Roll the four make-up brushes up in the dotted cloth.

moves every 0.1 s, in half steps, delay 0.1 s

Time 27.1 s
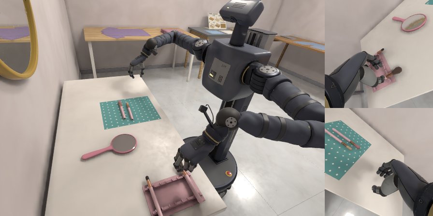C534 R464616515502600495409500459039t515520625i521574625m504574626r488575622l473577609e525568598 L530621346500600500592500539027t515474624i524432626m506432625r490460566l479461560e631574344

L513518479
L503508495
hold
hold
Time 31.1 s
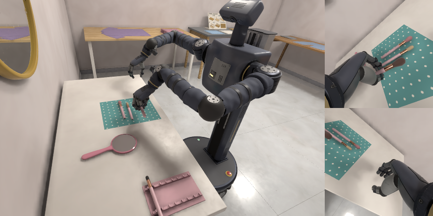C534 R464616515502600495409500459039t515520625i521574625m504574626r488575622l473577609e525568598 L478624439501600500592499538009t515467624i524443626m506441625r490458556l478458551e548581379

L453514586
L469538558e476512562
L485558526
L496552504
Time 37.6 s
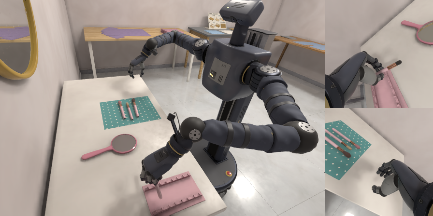C534 R464616515502600495409500459039t515520625i521574625m504574626r488575622l473577609e525568598 L499623342500600500592500539007t515466624i524445625m507444625r490460560l479460554e601578344

L481502605e465498507
L483502606
L483500606r500499498l500499498
L481502605
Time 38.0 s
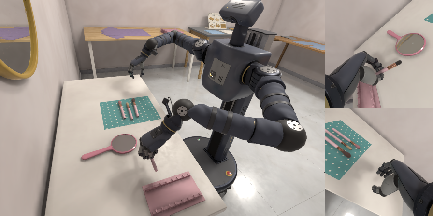C534 R464616515502600495409500459039t515520625i521574625m504574626r488575622l473577609e525568598 L495624363500600500592500539007t515466624i524445625m507444625r490459558l479459553e595578346

L481502605
L483502606500502500500r499499499e440504526
L484500604e435500532
L482500603e432504537
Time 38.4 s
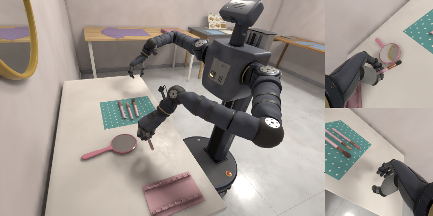C534 R464616515502600495409500459039t515520625i521574625m504574626r488575622l473577609e525568598 L491624386500600500592500538007t515466624i524445625m507444625r490458556l478458551e582580351

L481500605e432506542
L483500606e431504548
L483502606e429502556
L481502605
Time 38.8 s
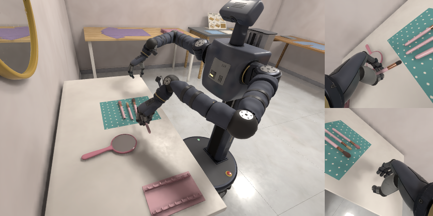C534 R464616515502600495409500459039t515520625i521574625m504574626r488575622l473577609e525568598 L487624409500600500592500538007t515466624i524445625m507444625r490458556l478458551e567580360

L481500605
L484500604
L484502604
L482506603e449502580
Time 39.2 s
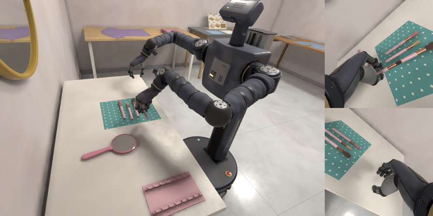C534 R464616515502600495409500459039t515520625i521574625m504574626r488575622l473577609e525568598 L482624436500600500592500538007t515466624i524445625m507444625r490458556l478458551e548582380

L483514597e456502579
L489536566e475516555
L495558531e494530526
L500554509e503526508
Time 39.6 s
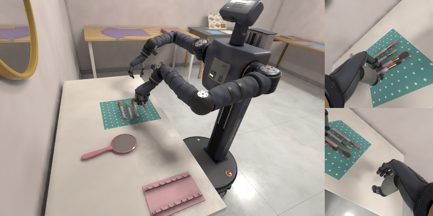C534 R464616515502600495409500459039t515520625i521574625m504574626r488575622l473577609e525568598 L479629453500600500592500538007t515466624i524445625m507444625r490458556l478458551e542584391

L500534500t502488497i498507498m499506498r500499500
L501516498t501496499i499502499m500502499r500499500
Lt500501500i500499500m500499500r500501500
Lt500502500i500498500m500498500r500501500
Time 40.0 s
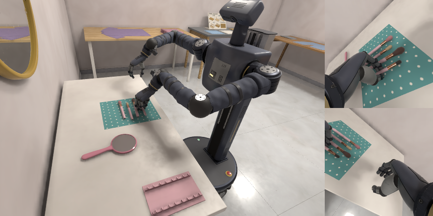C534 R464616515502600495409500459039t515520625i521574625m504574626r488575622l473577609e525568598 L479637454500600500592500538008t515467624i524445626m507444625r490457556l478458551e543588393

Lt500502500i500498500m500497500
hold
hold
hold
